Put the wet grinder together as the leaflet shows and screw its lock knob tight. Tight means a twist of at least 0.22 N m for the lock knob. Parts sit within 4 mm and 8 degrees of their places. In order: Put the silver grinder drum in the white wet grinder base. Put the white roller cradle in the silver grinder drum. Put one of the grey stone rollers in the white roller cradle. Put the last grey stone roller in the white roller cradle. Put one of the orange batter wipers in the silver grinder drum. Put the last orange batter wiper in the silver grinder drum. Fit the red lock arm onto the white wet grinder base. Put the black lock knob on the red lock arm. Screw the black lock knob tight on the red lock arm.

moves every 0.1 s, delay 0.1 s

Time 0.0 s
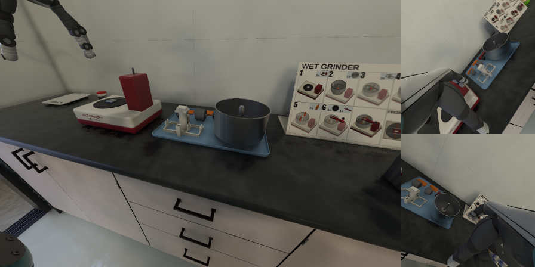C533 R531484301500600500550500587096t515488623i521606624m504606625e552485238 L432504326500600500450500413096t515512623i521394624m504394625e387514281 E530533

hold
R500497499 L500498499
R499491498e497493497 L499492498e498490494
R498484497e495486496 L498484498e496481490
R498477497501500500500e490481495 L498477497501500500500e496473487
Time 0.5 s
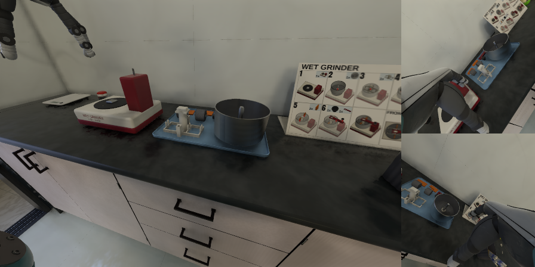C533 R531484301500600500550500587096t515488623i521606624m504606625e551486238 L433503326500600500450500413096t515512623i521394624m504394625e387514281 E530533

R498473499e478481494 L499473498e498469487
R500474500e476482494 L500474500e499470489
R500478500500500499500e480482494 L500478500e498473491
R500480500e481482494 L500481500e497476492
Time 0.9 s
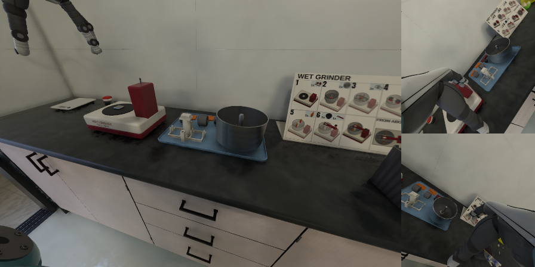C533 R533482305500600501550499587096t515488623i521606624m504606625e547488240 L435502330500600500450500413096t515512623i521394624m504394625e389511280 E530533

R500478501e474482491 L500479500e498474491
R500478501e480480492 L500478501e498472492
R500478500e491479494 L501478501e498473493
R498475497e496477493 L501478501e499473493
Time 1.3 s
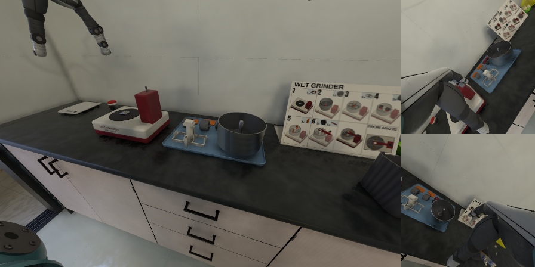C533 R536483309500600501550499587096t515488623i521606624m504606625e540490241 L438503335500600500450500413096t515512623i521394624m504394625e391509281 E530533

R495470492501500499500e494475490 L501479502e499472493
R493471491502500499500e495475490 L501482502e498475494
R495480494e498481494 L501488502e497482496
R498492498 L501496502499500500500
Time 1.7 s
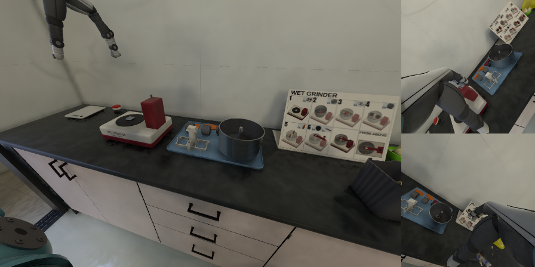C533 R536482311502600504549496587096t515488623i521606624m504606625e541489242 L441504340500600501450500413096t515512623i521394624m504394625e393508283 E530533

L501501502
hold
hold
hold
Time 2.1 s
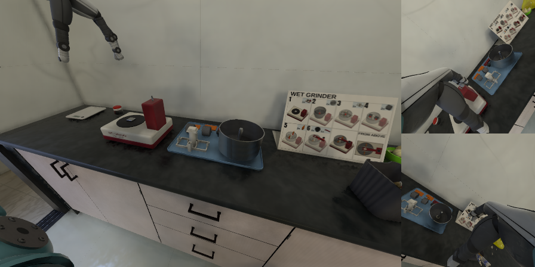C533 R536482311501600503549496587096t515488623i521606624m504606625e541488242 L441505341500600499450499413096t515512623i521394624m504394625e393506283 E530533

E499500
E491499
E480498
E477498
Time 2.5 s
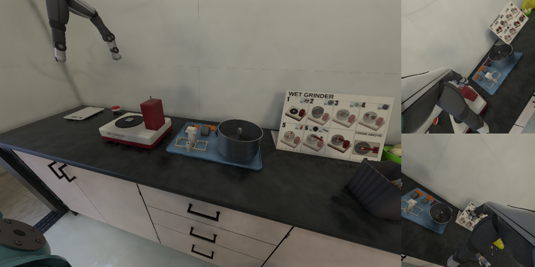C533 R535482311501600504548496588096t515488623i521606624m504606625e540488242 L439505340500600500452500412096t515512623i521394624m504394625e392506281 E529532

hold
hold
hold
hold
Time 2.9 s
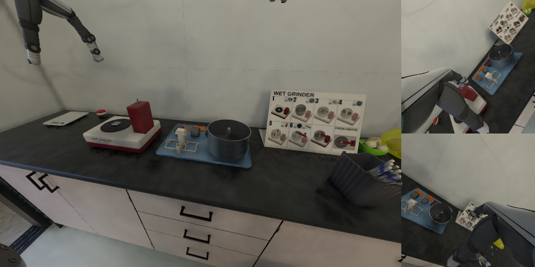C532 R529482313501600504542496591096t515488623i521606624m504606625e539488245 L431505335500600500458500409096t515512623i521394624m504394625e389507273 E525532

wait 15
Re504499501
hold
R501500500
hold
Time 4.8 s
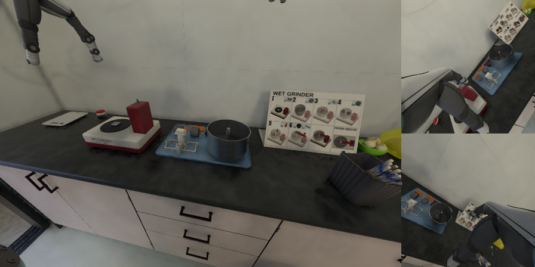C532 R529483313501600504542496591096t515488623i521606624m504606625e540488245 L431505335500600500458500409096t515512623i521394624m504394625e389507273 E525532

hold
hold
B502503502
B508510508
B517521517
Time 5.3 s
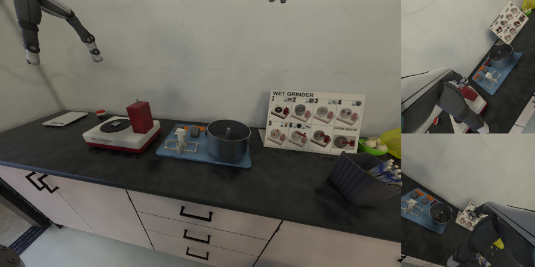C532 R529482313501600504542496591096t515488623i521606624m504606625e540488245 L431505335500600500458500409096t515512623i521394624m504394625e388507273 E525532

B525531526
B531540532
B535545536
B537547539
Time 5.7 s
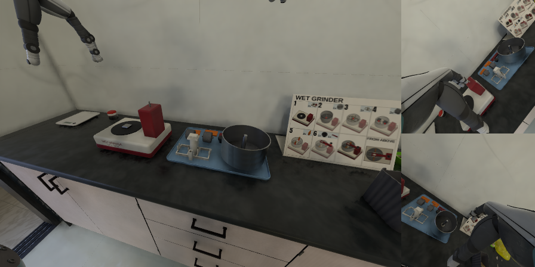C532 R529482313501600504542496591096t515488623i521606624m504606625e540488245 L431505335500600500458500409096t515512623i521394624m504394625e388507273 E525532

B536547539
B533544535
B529537530
B523528524
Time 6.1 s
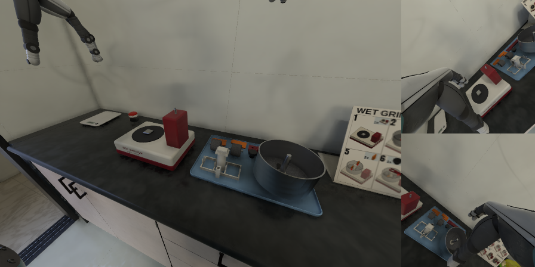C533 R529483313501600503542496591096t515488623i521606624m504606625e541488245 L431506335500600500458500409096t515512623i521394624m504394625e389507272 E525532

L502498498 B515518516
B506508507
hold
hold
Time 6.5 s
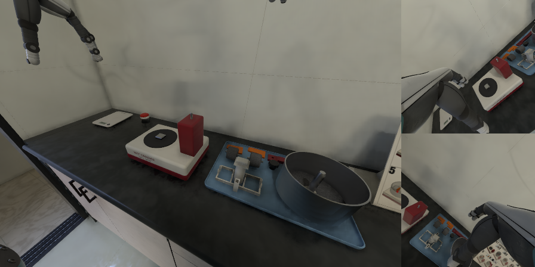C533 R529483313501600503542496591096t515488623i521606624m504606625e541488245 L431506335500600499458499409096t515512623i521394624m504394625e389506272 E525532

hold
hold
hold
hold
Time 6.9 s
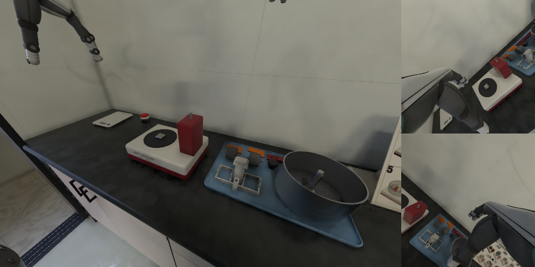C532 R529483313501600504542496591096t515488623i521606624m504606625e541488245 L431505335500600500458500409096t515512623i521394624m504394625e389506272 E525532

hold
hold
R503502500501498499500t500502501i500498501m500498500 L501509501t500498501i500502501m500502500
R508508499500496499500t500507501i500493501m500492500e549496506 L502517501t500493501i500507501m500508500
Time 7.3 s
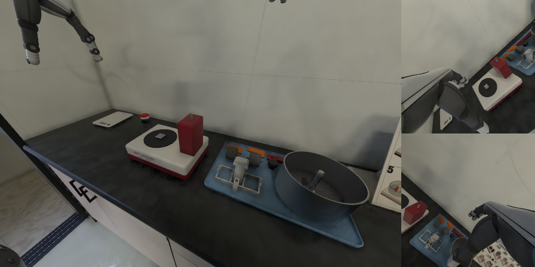C532 R529483313501600504541496591096t515488623i521606624m504606625e541488245 L431506335500600500458500409096t515512623i521394624m504394625e389506273 E525532

R515515500499495498500t500511501i500489501m500488500e552497503 L503526502t500489501i500511501m500512500
R521522499498492497500t500513500i500487500m500488500e556500500 L503539502t500487500i500513500m500512500
R525528498499489496500t500512500i500489500m500488500e562506500 L502553502t500488500i500511500m500512500
R531533496499487495500t500512500i500489500m500488500e561510495 L505559502t500488500i500511500m500512500
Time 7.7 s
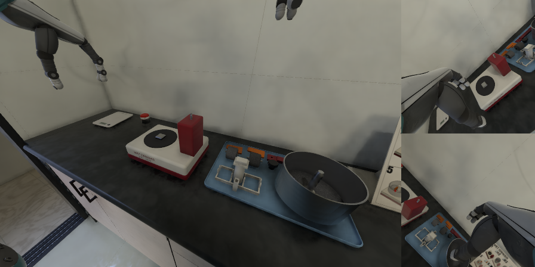C532 R536490313506600504532495595077t515501624i521592625m504593625e563488247 L432520336500600500458500409077t515499624i521408625m504407625e384516275 E525532

R533534496498486495500t500507500i500489500m500488500e556512491 L509560501500502501500t500493500i500511500m500512500
R534535495498485495500t500506500i500495500m500495500 L515559500501504501500t500494500i500505500m500505500e513579539
R535536495498485494500t500505500i500496500m500495500 L523556500502507502500t500495500i500504500m500505500e519570531
R536538496498485494500i500498500 L534551500502510503500i500502500e515546516
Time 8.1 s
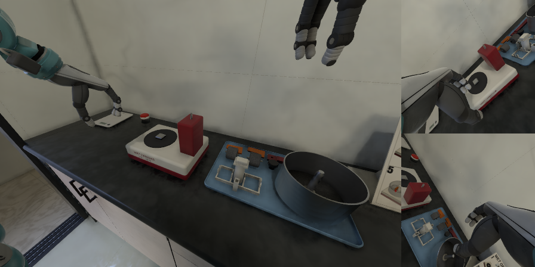C532 R550505311513599504511494599056t515510624i521581625m504582625e588493245 L437545336500600502455501411056t515490624i521419625m504418625e384547289 E525532

R534537497499485494500t500506500i500495500 L544542498503514504500t500494500i500505500
R530533497499487495500t500501500i500499500 L547528495504515504500t500499500i500501500e502494504
R527530497500489495500 L545517494504515504500e508492513
R526529497500489495500t500499500 L545510494504515503500t500501500e524505527
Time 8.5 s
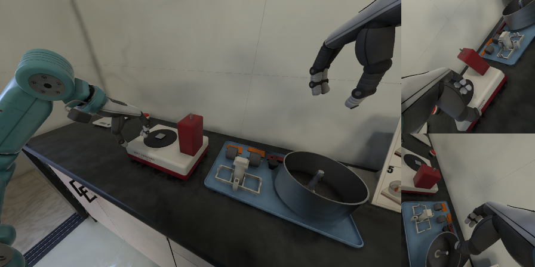C532 R564519310520598506490496599049t515515624i521578625m504579625e606504241 L455561335494600507438502421049t515485624i521422625m504421625e388558294 E525532

R530531497500487495500e529530488 L553506495504518503500e540513540
R533535497500486495500 L561503494505521504500e549509543
R535538497501485494500 L566501493507523504500e552502539
R534538496502485494500 L566501492508523504500e555501533
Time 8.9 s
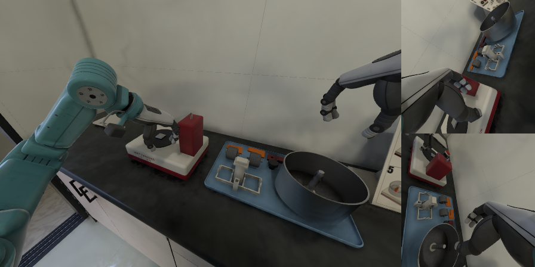C532 R578534309526596512471496596050t515514624i521579625m504579625e618516235 L478563333491598516419502442050t515486624i521421625m504421625e403561309 E525532

R533537495502485494500 L565500494507523503500e556502527
R534537496502485494500 L565500497507523502500
R535537497502485494500 L565503498508524501500
R535536497503485494500 L565506498509524500500
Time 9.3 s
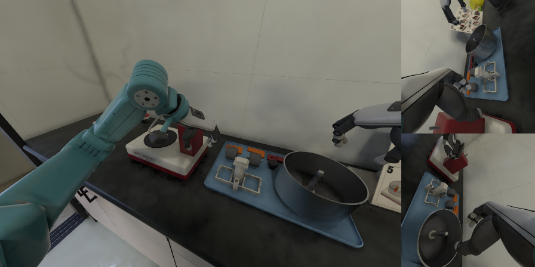C532 R592550308531592522450497586050t515514624i521579625m504579625e628530224 L507563332494595530404503473050t515486624i521421625m504421625e427561321 E525532

R535534497503486495500 L564507500509524499500
R533532496502487495500 L562508502509525499500
R528529496502488495500 L560508506509525498500
R523524496502490496500 L559509508509525497500
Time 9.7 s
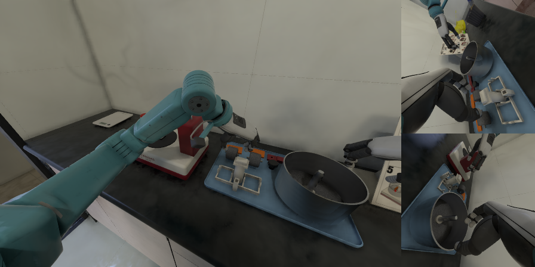C532 R607564307533589532433498574050t515514624i521579625m504579625e633541213 L534566332507591542401503510050t515486624i521421625m504421625e447562324 E525532

R518519497501492497500 L559511508509525496500
R514514499501494498500 L558513507509525496500
R509509500501496499500 L553512507508523497500
R505506500 L547510508507520497500
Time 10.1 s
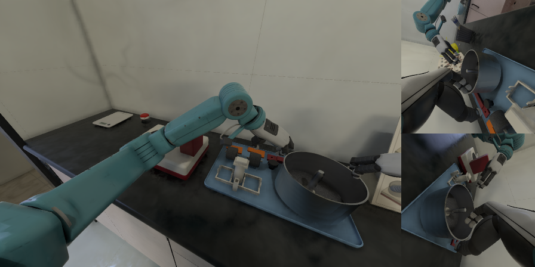C532 R614571306533587537425500566050t515514624i521579625m504579625e634545207 L560570335526584547411502545050t515486624i521421625m504421625e464563323 E525532

L539507507506516497500
R501501500500500499500 L530506506504512498500
L519504504503508499500
L511503502502504499500
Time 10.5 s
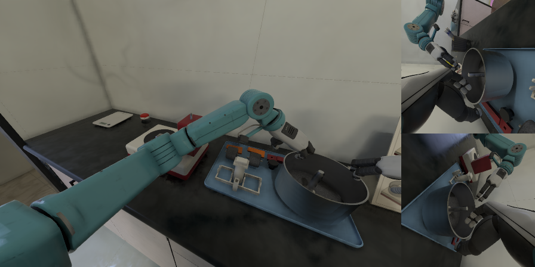C532 R615573306533586538425500566050t515514624i521579625m504579625e634546206 L577573338538580546423500564050t515486624i521421625m504421625e477561319 E525532

hold
L501501501
hold
hold
E497499
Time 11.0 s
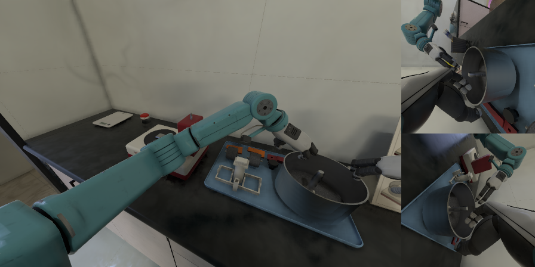C532 R615572306533586538425500566050t515514624i521579625m504579625e634546206 L579573338540579547425499566050t515486624i521421625m504421625e480561318 E525532

E479497
E450495
E422492
E411491
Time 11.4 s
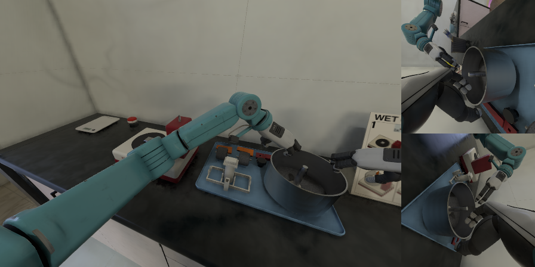C532 R605573319528586542417500556050t515514624i521579625m504579625e635546222 L565574346534579551417499556050t515486624i521421625m504421625e469561314 E518531

E423492
hold
hold
hold
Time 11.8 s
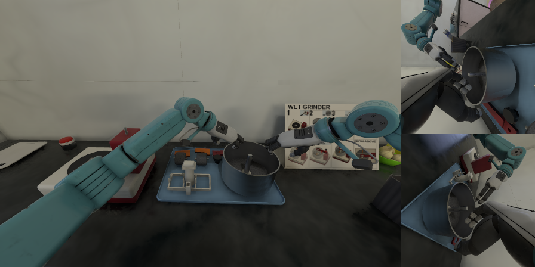C530 R573573344514586548404500529050t515514624i521579625m504579625e631547261 L527574358517579559404499529050t515486624i521421625m504421625e445562299 E501530

hold
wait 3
L501499500500501499500
R501501500
hold
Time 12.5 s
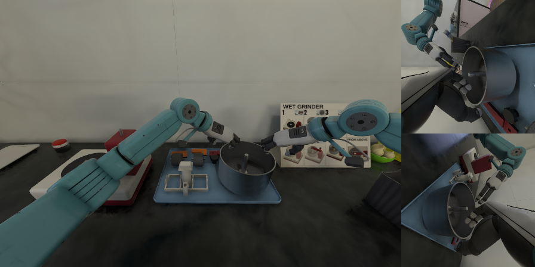C530 R571574345514586548404500527050t515514624i521579625m504579625e631547263 L525574359517579559404500528050t515486624i521421625m504421625e444562298 E500529

hold
hold
R498513498t500505500i500495500m500495500 L499511499t500495500i500505500m500505500
R496525497 L498522498500499500500
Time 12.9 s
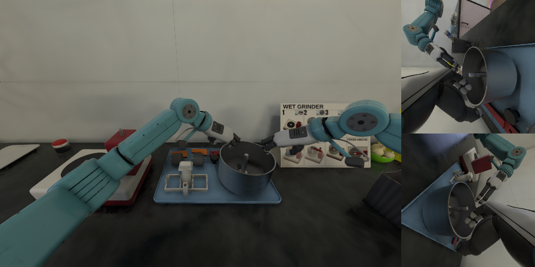C530 R571574345514586548404500527050t515514624i521579625m504579625e631547263 L525574359518579559404500528050t515486624i521421625m504421625e444562298 E500529

R497527497499500501500t500505500i500495500m500495500 L498525499t500495500i500505500m500505500
R499521499t500504500i500495500m500495500e502503497 L499521500t500496500i500505500m500505500
R500516500500499500500t500504500i500496500 L500516499t500496500i500504500
R500512500t500504500 L500513499t500496500
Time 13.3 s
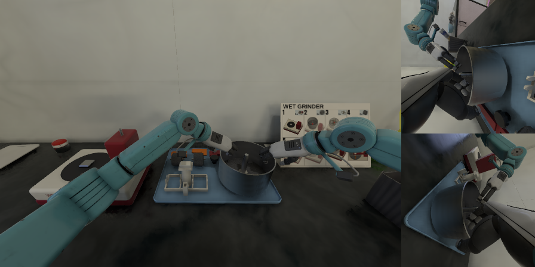C530 R570584344513587548404499527037t515520624i521572626m504572625e631549261 L524584358517579559404500527037t516480624i521428626m504428625e442568297 E500529

R500508500t500506499i500495499m500498499 L500508500t500494499i500505499m500502499
R501505500t500501500i500499500m500499500 L500506500t499499500i500501500m500501500
hold
hold
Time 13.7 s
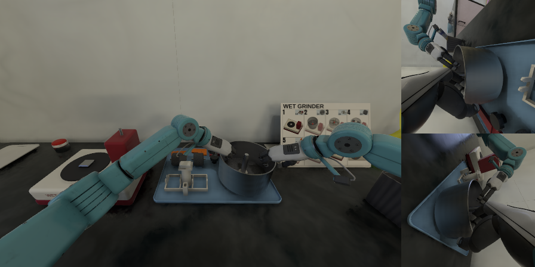C530 R570587344513587548404500527030t516524624i521569625m504570625e632550261 L524587358517579559404500527030t515476624i521431625m504430625e442570296 E500529

Ri500501500 Li500499500
hold
Rt500502500i500497500m500497500 Lt500497500i500503500m500503500
Rt500505500i500495500m500495500 Lt500495500i500505500m500505500
Ri500495500m500495500 Lt500495500i500505500m500505500
Rt500505500i500495500m500495500 Lt500495500i500505500m500505500
Rt500504500i500495500m500495500 Lt500496500i500505500m500505500
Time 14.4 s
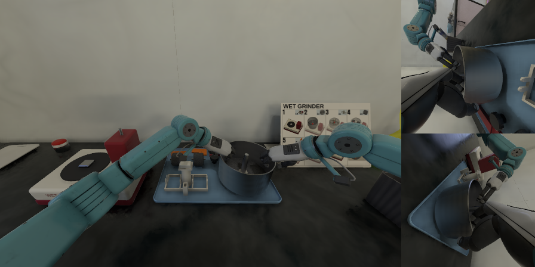C530 R570587344513587548404500527024t516527624i521566625m504566625e632550261 L524587358517579559404500527024t515473624i521434625m504434625e442570296 E500529

Rt500504500i500495500m500495500 Lt500496500i500505500m500505500
Rt499504500i500495500m500495500 Lt500496500i500505500m500505500
Rt499504500i500495500m500495500 Lt500496500i500505500m500505500
Rt500504500i500494500m500495500 Lt500495500i500506500m500505500
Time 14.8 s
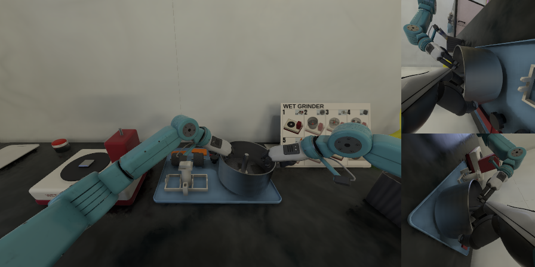C530 R570587344513587548404500527014t516531624i521560626m504560625e632550261 L524587358517579559404500527013t515468624i521440626m504440625e442570296 E500529

Rt500505500i500494500m500495500 Lt500495500i500506500m500505500
Rt500505500i500494500m500495500 Lt500495500i500506500m500505500
Rt500505500i500495500m500495500 Lt500497500i500505500m500505500
Rt500505500m500499500 Lt501493497i500505497m500502498
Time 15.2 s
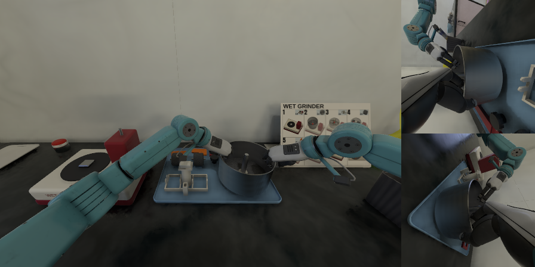C530 R570587344513587548404500527002t515537624i521554626m504554626e632550261 L524587358517579559404500527002t515464625i521447626m504446626e442570296 E500529

Rt500505498i500495498m500497498 Lt502482492i499511494m500504496
Rt502517493i499487494m500493496 Lt504471485i498517490m500508494
Rt504528486i498480490m501489494 Lt504470485i498518490m500509495
R500499500t504532484i497478489m501488494 L500498499
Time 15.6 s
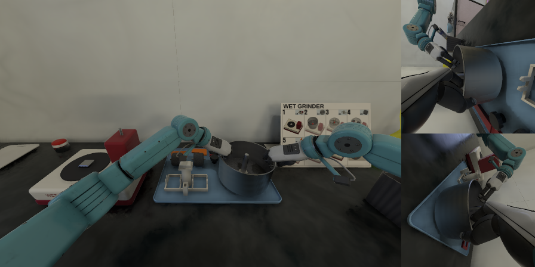C530 R570587344513587548404500527000t515539624i522551626m504553625e632550261 L524587358517579559404500527000t516461623i521449624m504448624e442570296 E500529

R500491500 L500491499
R500482500 L498482500i498518491
R496469501 L494470499500499500500m502509495
R491460500501499500500 L488461497500498500500
